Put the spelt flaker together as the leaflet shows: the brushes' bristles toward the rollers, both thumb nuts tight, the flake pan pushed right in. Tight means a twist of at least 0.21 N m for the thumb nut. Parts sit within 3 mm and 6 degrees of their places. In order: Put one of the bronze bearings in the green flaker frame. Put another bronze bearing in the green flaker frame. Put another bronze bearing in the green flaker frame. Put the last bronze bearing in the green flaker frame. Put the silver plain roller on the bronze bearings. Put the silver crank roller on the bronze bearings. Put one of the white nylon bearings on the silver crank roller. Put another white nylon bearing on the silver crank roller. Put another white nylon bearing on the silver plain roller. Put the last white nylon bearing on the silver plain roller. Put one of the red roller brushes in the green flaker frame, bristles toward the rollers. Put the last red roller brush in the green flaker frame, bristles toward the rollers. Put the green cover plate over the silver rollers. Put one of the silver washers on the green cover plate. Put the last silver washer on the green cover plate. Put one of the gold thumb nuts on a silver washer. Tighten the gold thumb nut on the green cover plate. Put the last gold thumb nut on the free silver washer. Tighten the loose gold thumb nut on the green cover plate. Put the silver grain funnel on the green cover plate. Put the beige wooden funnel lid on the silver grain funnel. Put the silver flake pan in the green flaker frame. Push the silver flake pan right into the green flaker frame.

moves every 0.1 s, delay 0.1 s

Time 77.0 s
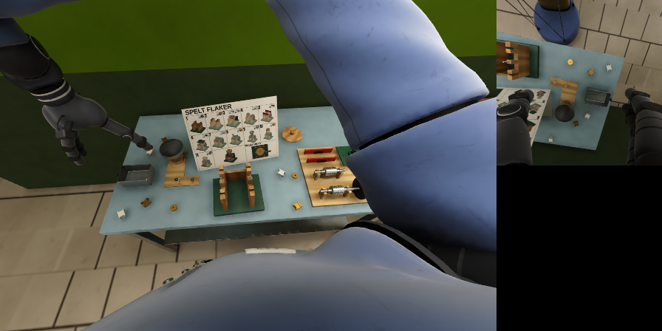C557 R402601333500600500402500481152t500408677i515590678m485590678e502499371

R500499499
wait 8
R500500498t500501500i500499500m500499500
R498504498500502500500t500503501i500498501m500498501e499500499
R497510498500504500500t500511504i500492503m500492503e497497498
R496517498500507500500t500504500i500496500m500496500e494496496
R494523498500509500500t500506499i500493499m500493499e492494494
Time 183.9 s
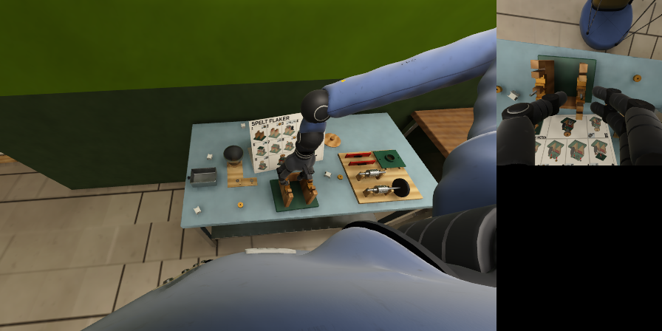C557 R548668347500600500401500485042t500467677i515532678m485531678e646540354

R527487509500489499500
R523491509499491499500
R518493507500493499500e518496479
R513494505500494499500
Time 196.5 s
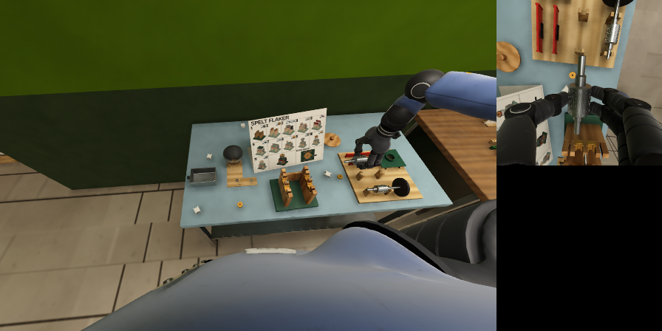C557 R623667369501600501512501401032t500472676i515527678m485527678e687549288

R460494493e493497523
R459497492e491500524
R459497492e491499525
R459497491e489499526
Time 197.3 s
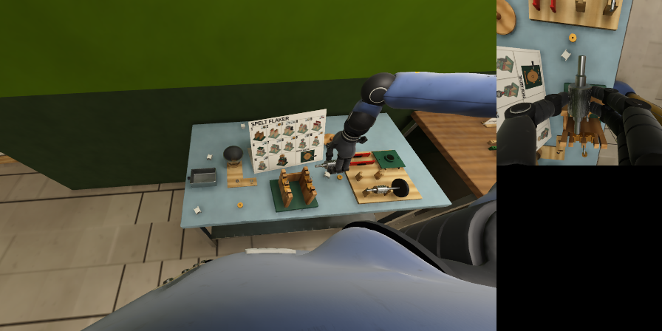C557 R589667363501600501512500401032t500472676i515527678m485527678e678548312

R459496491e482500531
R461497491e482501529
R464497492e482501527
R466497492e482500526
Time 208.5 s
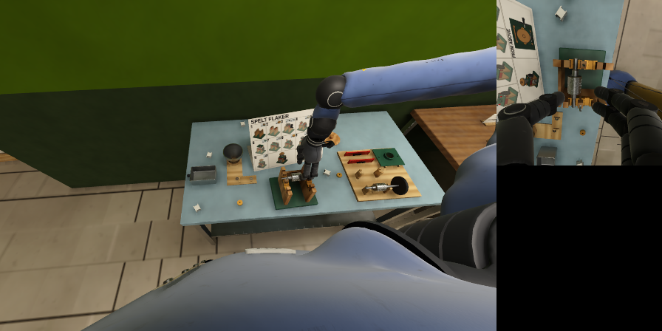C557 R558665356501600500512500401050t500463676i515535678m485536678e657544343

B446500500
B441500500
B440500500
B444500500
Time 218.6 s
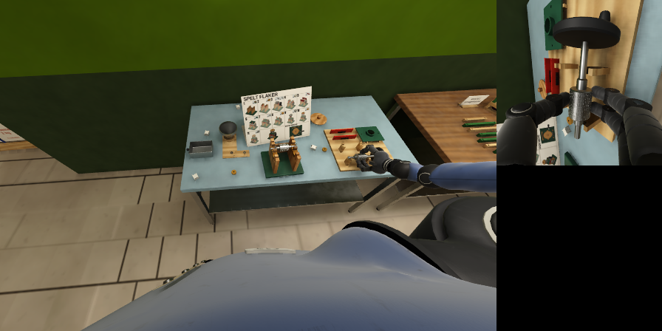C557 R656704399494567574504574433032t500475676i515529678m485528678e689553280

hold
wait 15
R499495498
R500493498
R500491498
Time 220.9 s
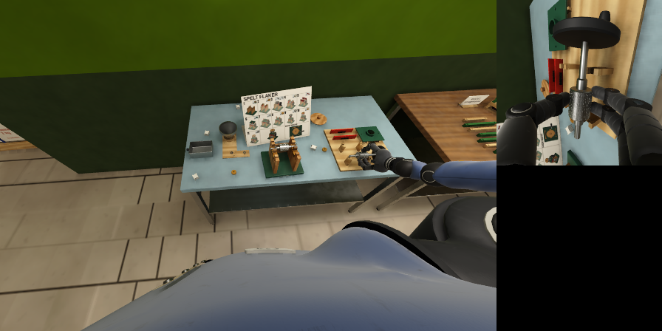C557 R657700398494567574504574433032t500475676i515529678m485528678e690552276

R499484498t500529488i500472489e501495497
R498482498
R497481498
R497479499
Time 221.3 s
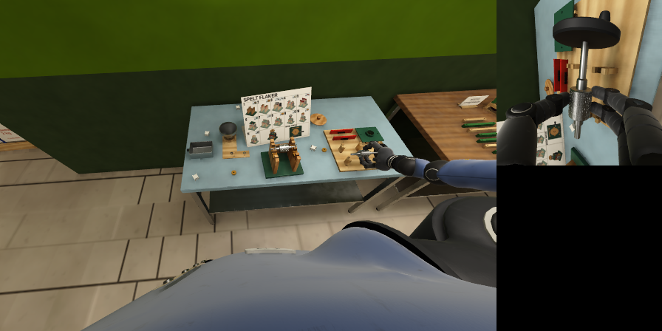C557 R656695398495567574504575434032t500475676i515529678m485528678e690550273

R496478499
R492477499
R490478499500499498500
R486478499500499497500
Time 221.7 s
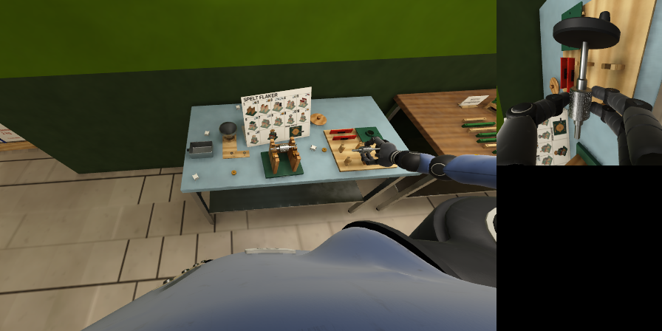C557 R654687398495567574505575434032t500475676i515529678m485528678e691548267

R482477500501500497500
R480478500501500497500
R479479500
R478479500500499497500
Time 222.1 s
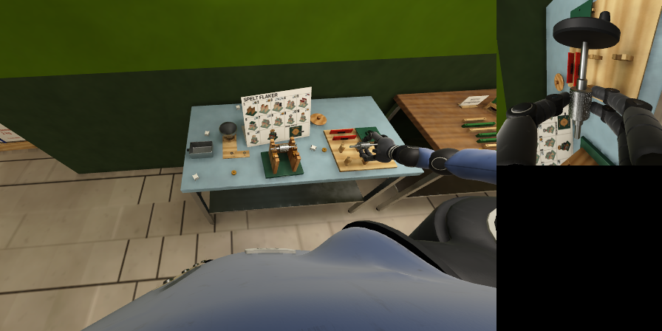C557 R647679399496567574507575434032t500475676i515529678m485528678e692547264

R478479500
R477481500501500498500
R477484499501500498500
R475486499
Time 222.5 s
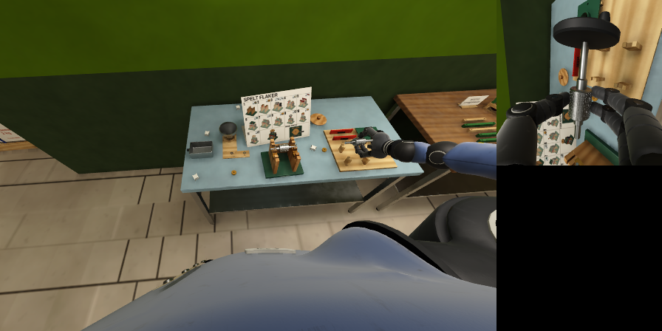C557 R637672400497566575509575434032t500475676i515529678m485528678e692546263

R475489499500500498500
R473493498
R472495497
R472496497
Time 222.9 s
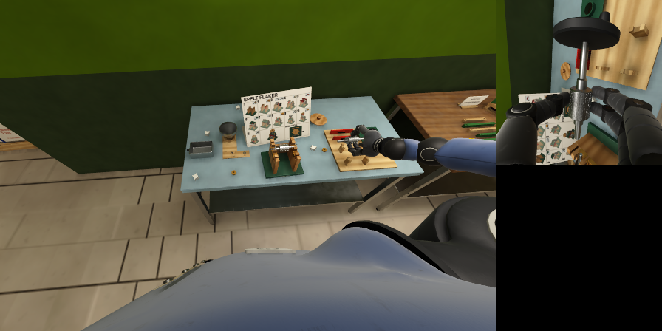C557 R627669400498567574510574434032t500475676i515529678m485528678e692547267

R472496497
R472496496
R471497497
R471497497
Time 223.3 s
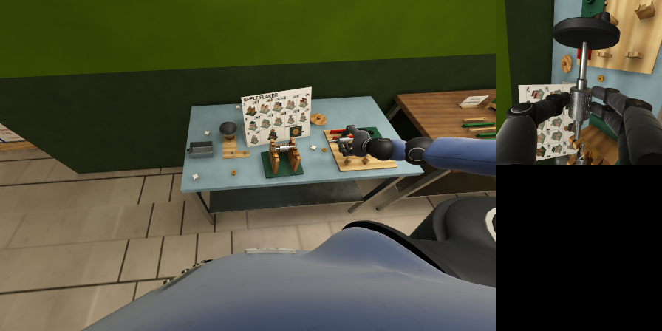C557 R615669399498567574510574434032t500475676i515529678m485528678e691549273

R471497497
R472496497
R472497497
R472497497
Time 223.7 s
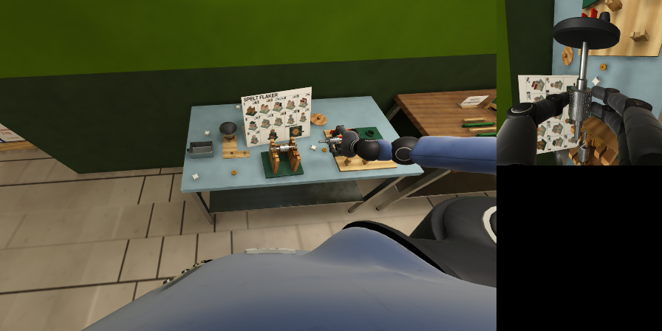C557 R603669399498567575510574434032t500475676i515529678m485528678e689552281

R471497496
R472496497
R472496497
R472496497t500528489i500471488
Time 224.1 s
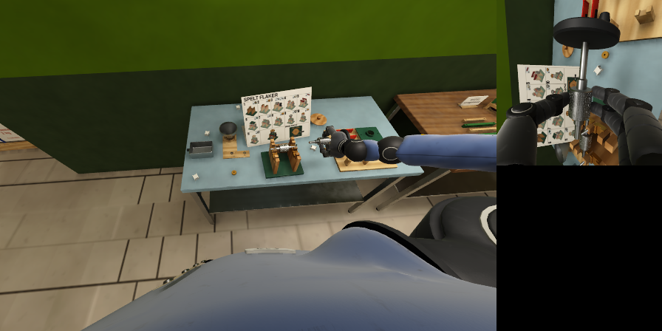C557 R592669398498567574510574434032t500475676i515529678m485528678e686555290

R472497497
R473497497
R472497497
R472497497e491506523
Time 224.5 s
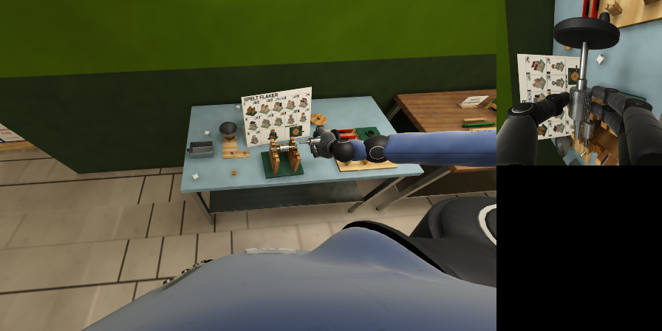C557 R580668397498567575510574434032t500474676i515529678m485528678e683559299

R472496497e490505524
R471495497501500498500e488507525
R472496497
R473498497
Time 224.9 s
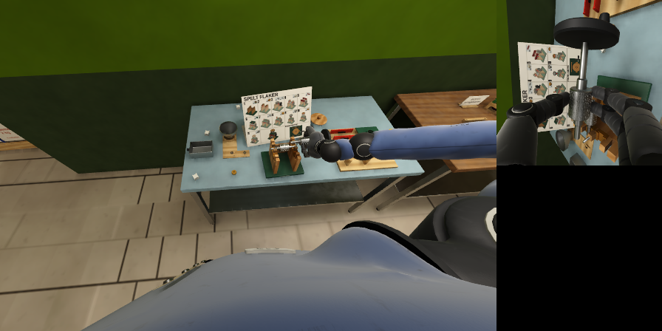C557 R568667397498566575510575434032t500474676i515529678m485528678e678562310

R473498497
R475500496
R477502496
R481505496
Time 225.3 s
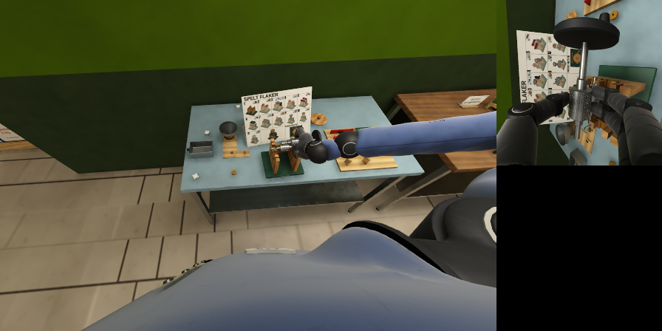C557 R558668396498566575510575434032t500474676i515529678m485528678e672566321

R485507496
R489509496
R492509497
R494509497e495503506
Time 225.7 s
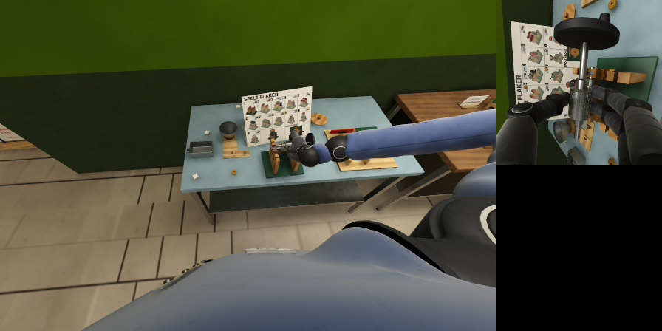C557 R552673395499566575510574434032t500474676i515529678m485528678e667570327

R496509497e496502505
R497508498
R498508498
R499506498
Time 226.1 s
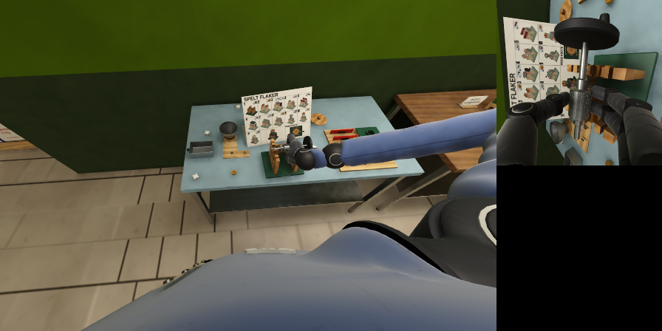C557 R550678395498566575510574434032t500474676i515529678m485528678e664573330

R500504498
R500502498
R499500497
R499499497
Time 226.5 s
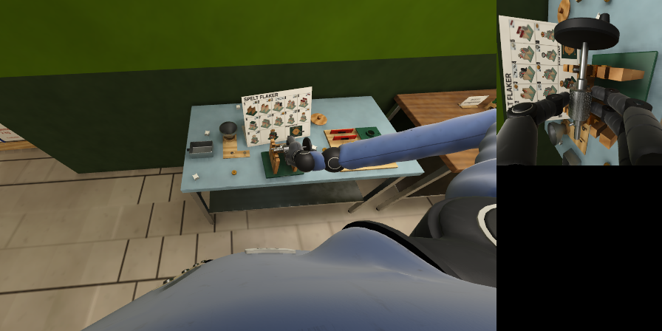C557 R551681395498566575510574434032t500474676i515529678m485528678e663574331

hold
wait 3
R499498498
R499499498
R499500498500500498500
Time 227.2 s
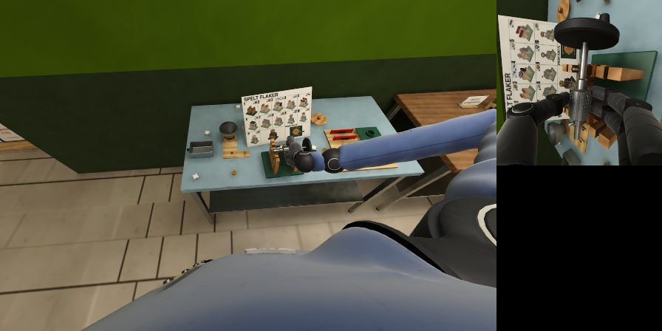C557 R551682395498566575510575434032t500474676i515529678m485528678e663575331

R499501498
R499501498
R499502498
R499502498
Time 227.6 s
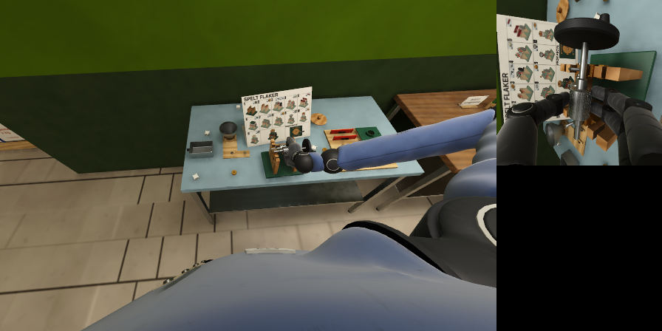C557 R551683395499567574511574434032t500474676i515529678m485528678e662575332

R498501498
R499501498
R499501498
R499502498
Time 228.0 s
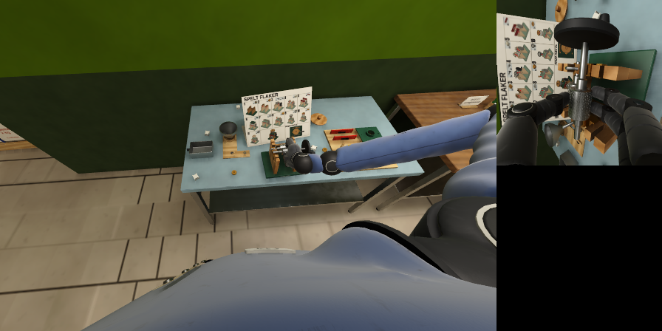C557 R550685395499567574511574434032t500474676i515529678m485528678e662576333

R499502498
R500501498
R500500498
R499500497
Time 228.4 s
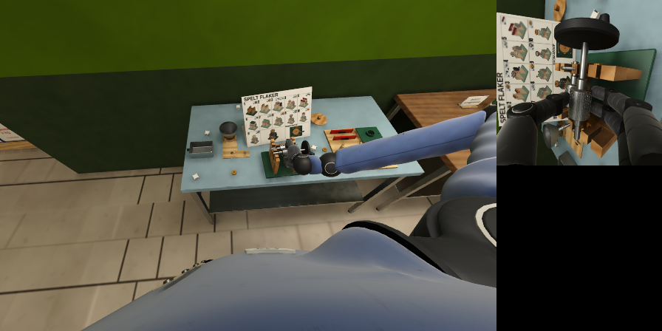C557 R550687395499567575511574434032t500474676i515529678m485528678e661577333

hold
R499498498501501498500
hold
R499497498500500499500
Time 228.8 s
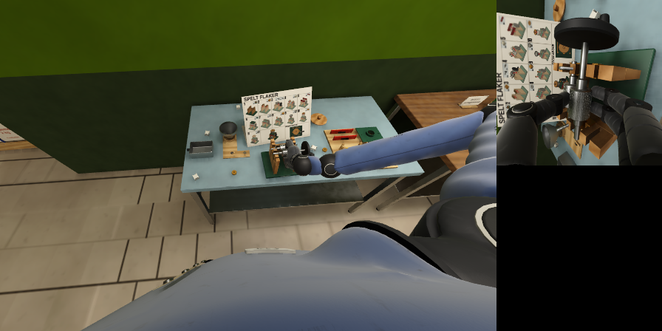C557 R550688395499566575510574434032t500474676i515529678m485528678e660578334

hold
hold
hold
hold
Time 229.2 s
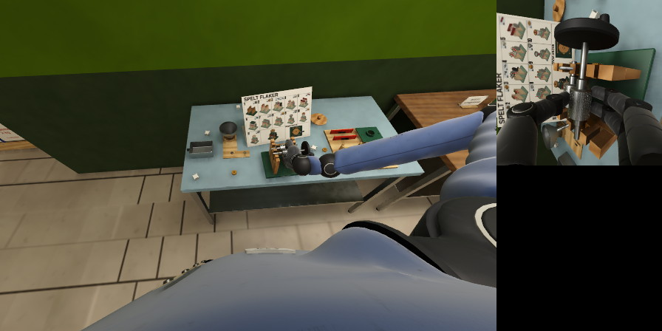C557 R550688395499567574510574434032t500474676i515529678m485528678e660578334

R499498498
R499498498501501498500
R499499498i500470487
R499499498
R499499498
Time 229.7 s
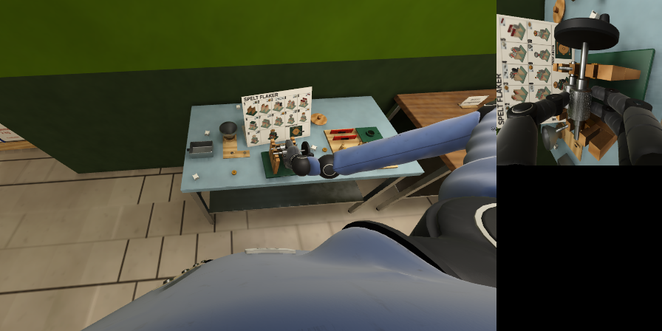C557 R550688395501566575510574434032t500474676i515529678m485528678e659578334

R499499498500501498500
R499499498
R499499498
hold
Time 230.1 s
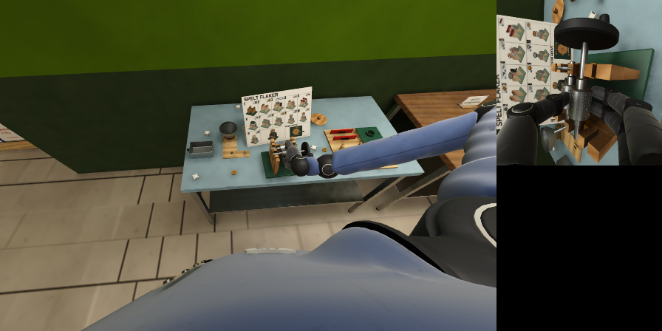C557 R550689395502567575510574434032t500474676i515529678m485528678e659579335

R500499498
hold
R499499497
hold
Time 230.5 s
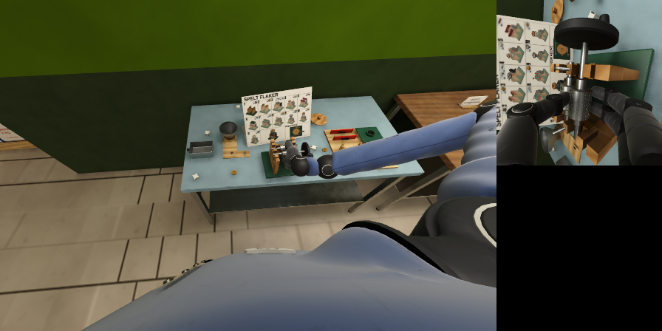C557 R551690395502567574510574434032t500474676i515529678m485528678e659579335

R499499498
R499499498501500499500
hold
R499498498
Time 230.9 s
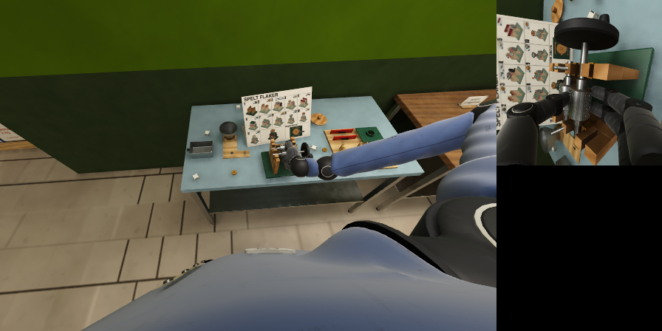C557 R550690395501566575510574434032t500474676i515529678m485528678e658579336

R499499498
hold
R500500498
hold
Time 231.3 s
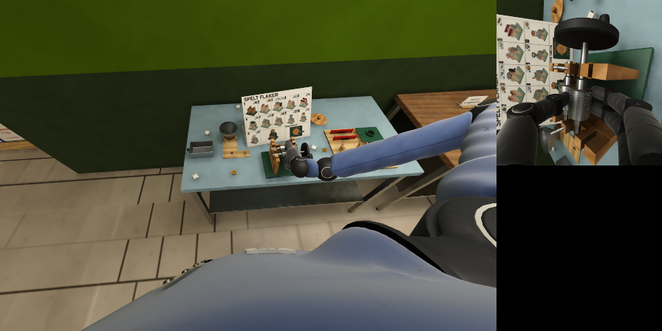C557 R550691395501566575510575434032t500474676i515529678m485528678e658580337

R499501498
hold
R500497498
R500497498
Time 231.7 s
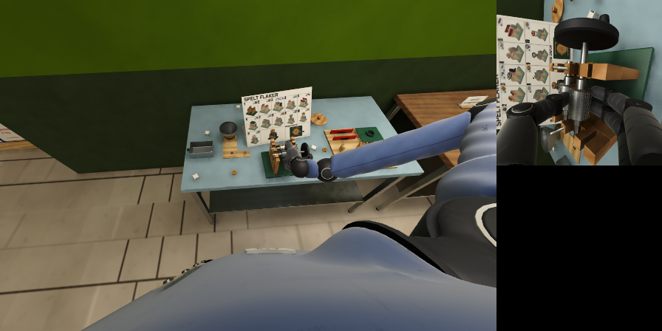C557 R550691396501566575510575434032t500474676i515529678m485528678e657580337

hold
hold
hold
hold
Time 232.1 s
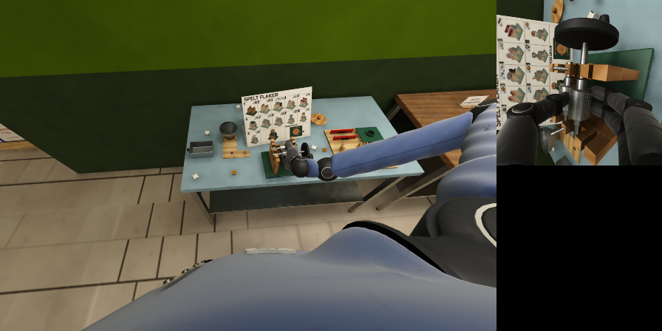C557 R551691395501566575510575434032t500474676i515529678m485528678e658579336

R499499498500500500500t500521492i500477491m500481494
Rt500507498i500492498m500493499
Rt500499500i500501500m500501500
Rt500498500i500502500m500502500
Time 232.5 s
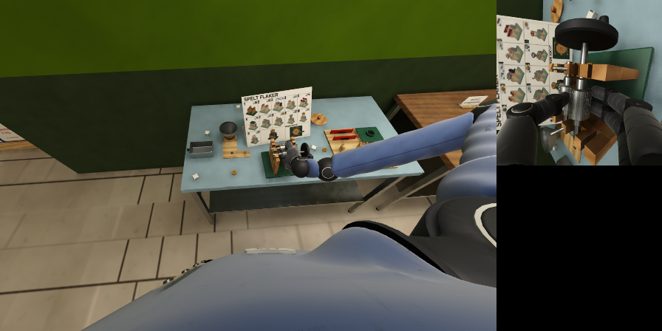C557 R551691395501566575509575434033t500473677i515529678m485528678e658579336

Rt500497500i500503500m500503500
Rt500496500i500503500m500503500
Rt500491500i500508500m500508500
Ri500506500
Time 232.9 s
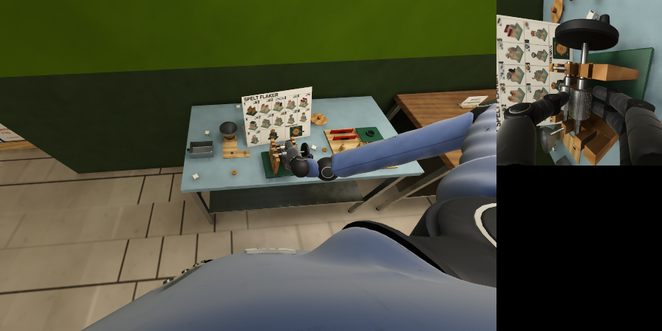C557 R551691395501566575510574434041t500469677i515533678m485532678e658580336

Ri500502500m500504500
Rm500499500
Rm500499500
Rm500499500
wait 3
R499499498
hold
hold
R499499498
R499498497
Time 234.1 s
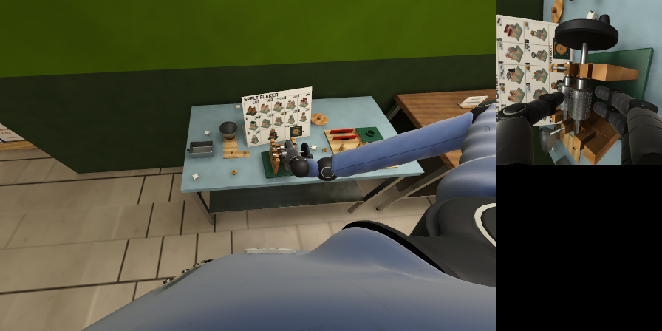C557 R551691395501566575510574434052t500462677i515537678m485537678e658580336

R499497496
R499496495
R499495494
R499495494
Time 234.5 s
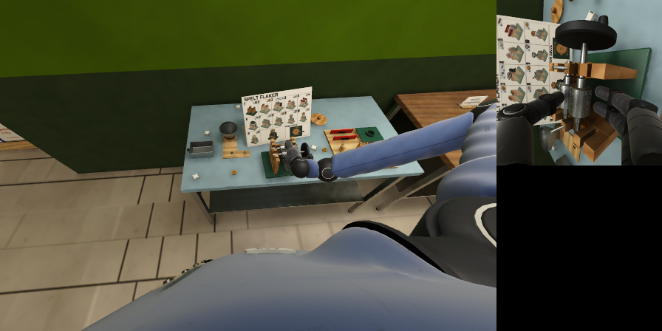C557 R550690394501566575510574434052t500462677i515537678m485537678e658579336

R499495494
R499495494
R499495494
R499495494
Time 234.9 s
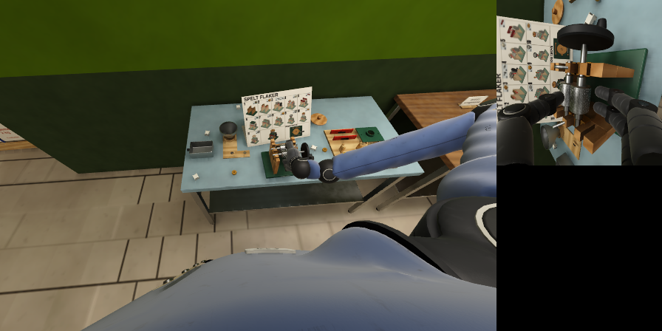C557 R550688392501566575510574434052t500462677i515537678m485537678e658579336

R499494495
R499494495
R499495494
R499495494
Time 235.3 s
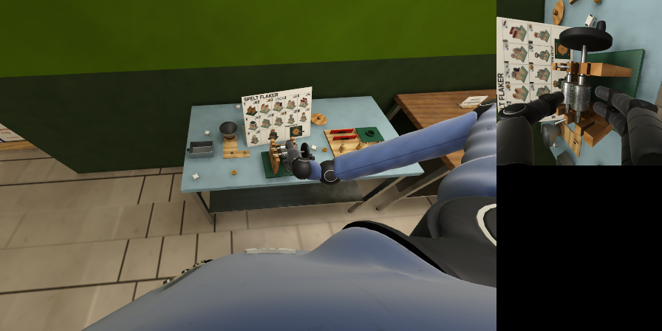C557 R550686391501566575510574434052t500462677i515537678m485537678e659578336

R499495494
R499495494
R499495493e504501494
R499495493e505503493
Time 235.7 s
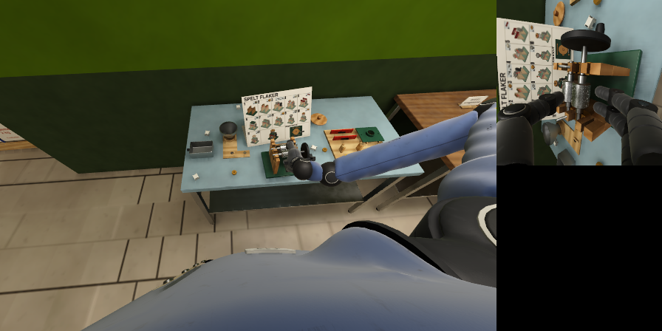C557 R550685389501566575510574434052t500462677i515537678m485537678e659578336

R499495493e505503493
R499495494e504503494
R499495494e504502494
R499496494e503500496
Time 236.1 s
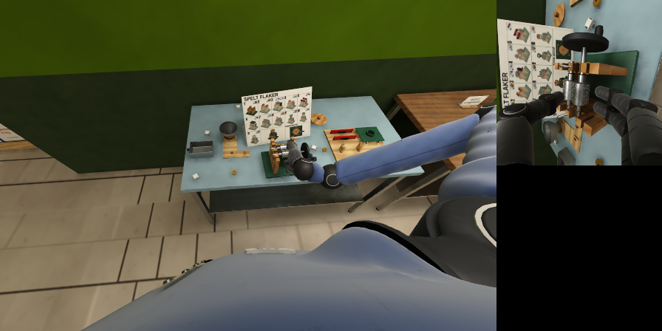C557 R550683387501567575510574434052t500462677i515537678m485537678e659579335

R499497495
hold
hold
R495496497499500501500
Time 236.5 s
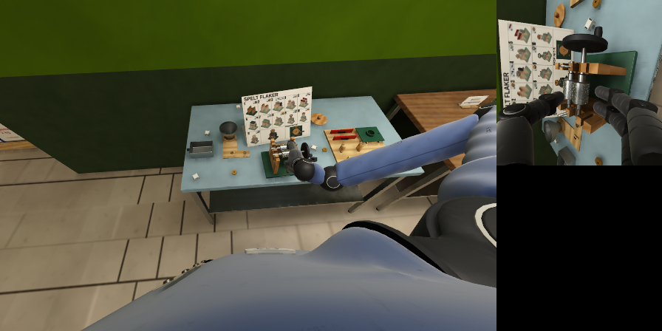C557 R550682386501566575510574434052t500462677i515537678m485537678e659579335

R495494496498500501500
R500493495497500500500
R499493495497500501500
R499494494497500501500
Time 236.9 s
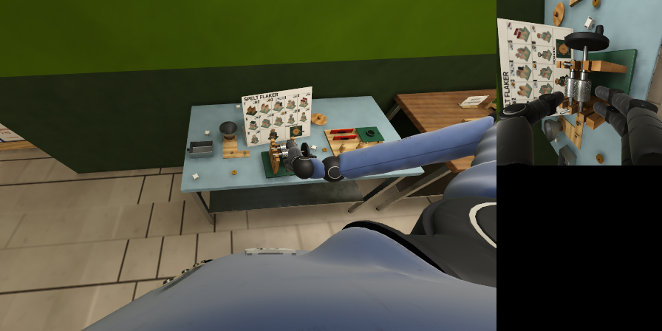C557 R549680386501568573509573432052t500462677i515537678m485537678e663579330

R503494495497501501500
R502494497497501501500
R501494498497500501500
R501494498496500500500
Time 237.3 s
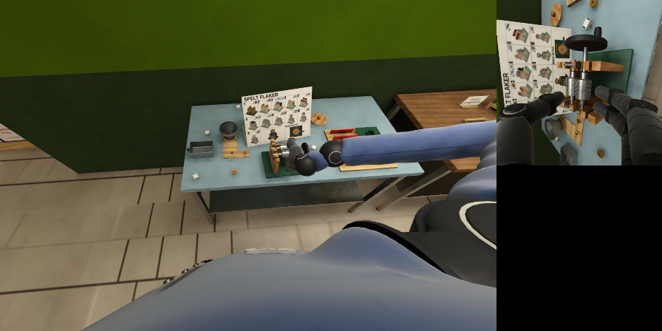C557 R549677385500571571507570429052t500462677i515536678m485537678e666580325

R501492498496501500500
R500489499495501501500
R500487499494502501500e490499514
R501485498493502501500e490497514
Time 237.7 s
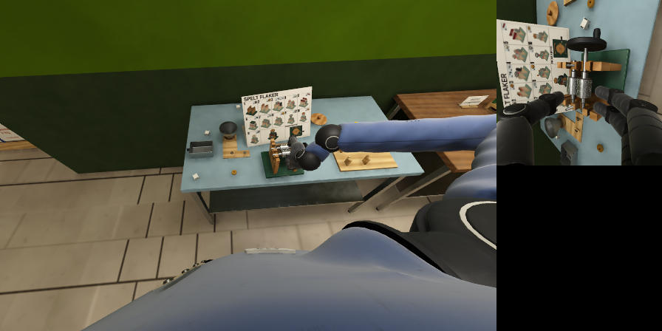C557 R550674385499575566506566425052t500462677i515536678m485537678e664580328

R505484501491503501500m500499500e493490512
R512483508488506501500e498481510
R520484516486508502500t500502500i500498500
R527490523486510502500t500501500m500499500
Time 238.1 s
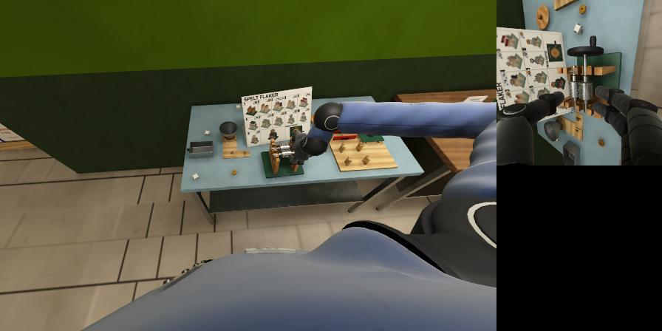C557 R554668387500583555499555417052t500462677i515536678m485536678e662577333

R532494527486511502500t500502500m500498500
R534495529486511502500t500507499i500494499m500494499
R534494530487511502500t500502499i500498499m500498499
R534495530487511502500t500501500i500499500m500499500
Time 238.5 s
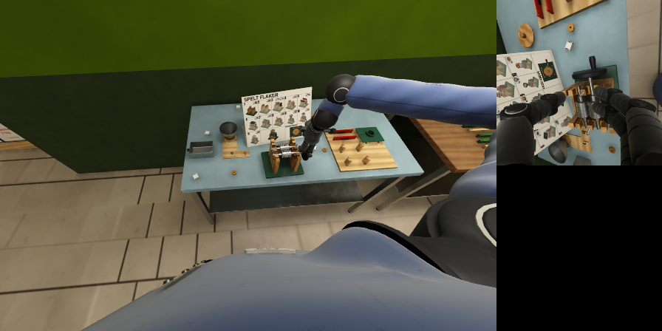C557 R569666398504593537483537409044t500467676i515533678m485533678e665569331

R533495529487511502500i500501500m500500501
R534495529487511502500
R533497529489510502500t500501500i500499500m500499500e495490509
R530503527490510501500t500506499i500495499m500496499e493485513
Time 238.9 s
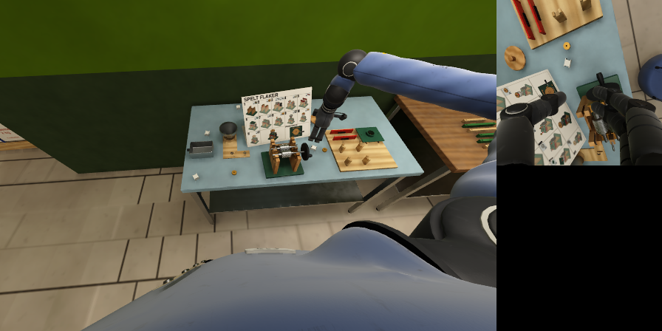C557 R584665411504598517467517407044t500466677i515533678m485533678e665566331

R526511525493509501500t500501500i500499500m500499500e491485514
R521522523497507500500e491487513
R518531521500506499500e491495512
R516534520501506499500
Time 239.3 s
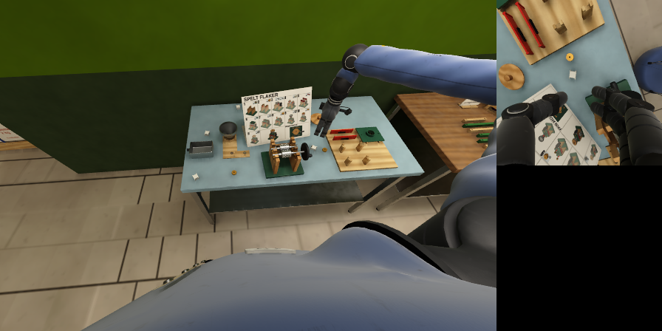C557 R595673421504600507456508411041t500468676i515531678m485531678e661559337

R513535516501505500500
R508537510501504500500
R504536505
R500533501
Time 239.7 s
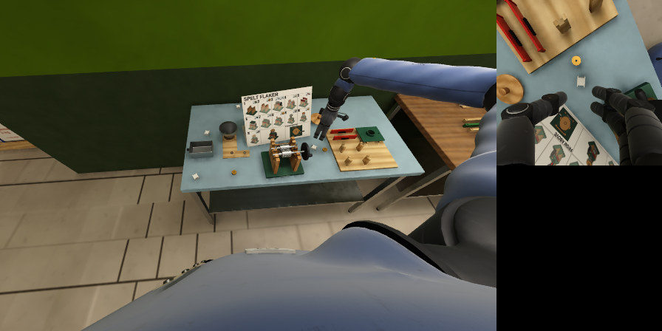C557 R601688428504600506449508414042t500467676i515531678m485532678e657563340

R498529498
R499525497
R499521498
R498518499
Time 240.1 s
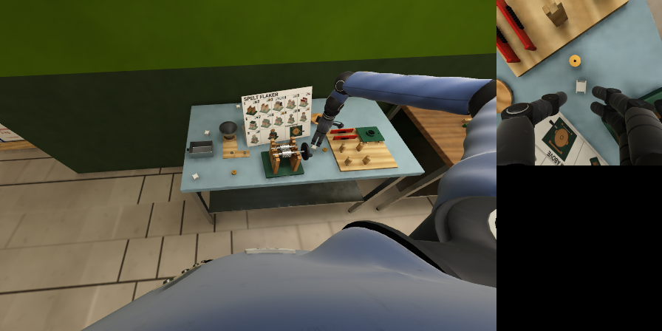C557 R601701428505600507450508414042t500467676i515531678m485532678e655569342

R499514499
R499510498
R499505499
hold
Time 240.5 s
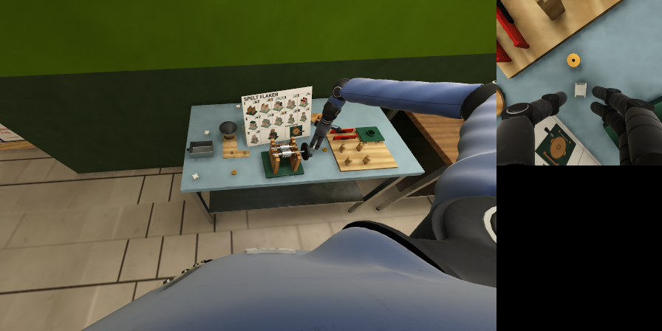C557 R601707428505600507450509414042t500467676i515531678m485532678e654572343

hold
R500498498
hold
hold
